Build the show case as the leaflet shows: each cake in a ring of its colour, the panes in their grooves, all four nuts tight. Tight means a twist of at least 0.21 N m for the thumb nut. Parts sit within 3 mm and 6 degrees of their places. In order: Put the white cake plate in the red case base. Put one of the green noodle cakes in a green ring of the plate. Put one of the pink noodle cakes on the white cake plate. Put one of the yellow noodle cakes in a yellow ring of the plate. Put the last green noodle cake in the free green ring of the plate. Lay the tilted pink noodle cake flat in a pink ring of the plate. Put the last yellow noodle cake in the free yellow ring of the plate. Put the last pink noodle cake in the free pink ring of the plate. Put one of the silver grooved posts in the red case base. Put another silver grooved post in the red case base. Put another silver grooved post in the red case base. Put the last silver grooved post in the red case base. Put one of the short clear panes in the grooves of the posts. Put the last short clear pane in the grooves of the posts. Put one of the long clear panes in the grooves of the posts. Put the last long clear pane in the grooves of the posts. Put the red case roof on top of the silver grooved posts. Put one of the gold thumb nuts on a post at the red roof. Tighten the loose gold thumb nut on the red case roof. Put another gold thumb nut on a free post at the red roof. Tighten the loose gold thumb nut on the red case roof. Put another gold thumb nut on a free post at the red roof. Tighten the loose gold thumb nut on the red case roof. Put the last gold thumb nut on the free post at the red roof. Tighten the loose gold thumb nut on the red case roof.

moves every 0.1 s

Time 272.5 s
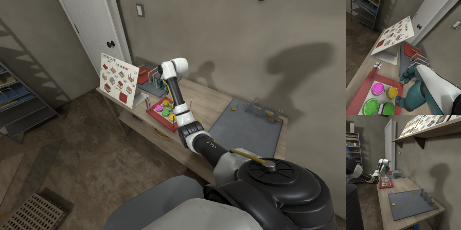C549 R487616402497600500443498582042t515519624i524575626m506576625r490541565l478539559e517608317

R554506510500513500500
R556506508500514500500
R557504507500515500500
R556502505501516500500
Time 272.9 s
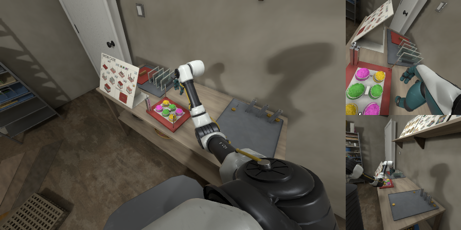C549 R508618406497600500459498591042t515519624i524576626m506576625r490541565l478539559e535611317

R556503503501516500500
R556504502500516499500
R557504502499516499500
R557504502499516499500
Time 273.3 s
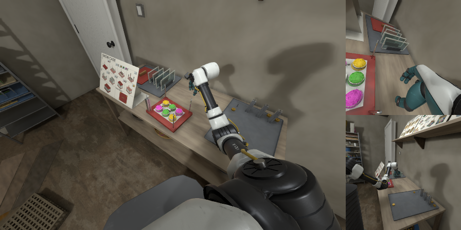C549 R534621408497600501484499599042t515519624i524576626m506576625r490541565l478539559e553610315

R557504502500516499500
R555504502500515499500
R555504501499515499500
R548503499499514499500
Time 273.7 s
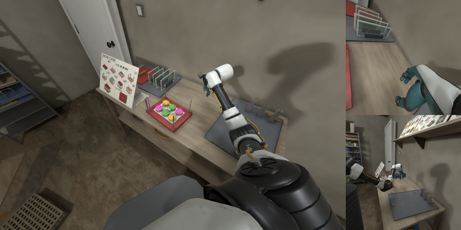C549 R557623409499600500506500600042t515519624i524576626m506576625r490541565l478539559e570606311

R536503498500511499500
R521501498500507499500
R509499498
hold
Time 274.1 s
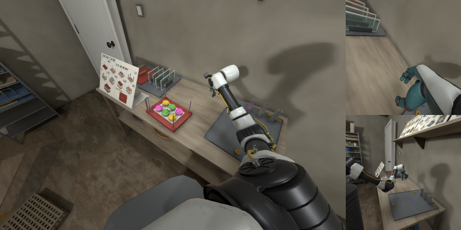C549 R565624409499600500515500599042t515519624i524576626m506576625r490541565l478539559e576603309

hold
R499498499
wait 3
R499499500
hold
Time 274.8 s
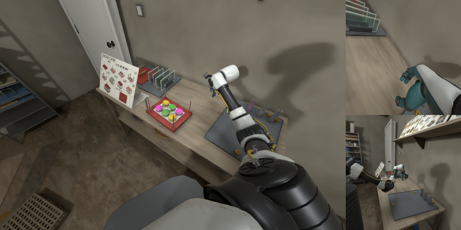C549 R565624409499600500515500599042t515519624i524576626m506576625r490541565l478539559e575603309

hold
hold
B498498498
B494493491
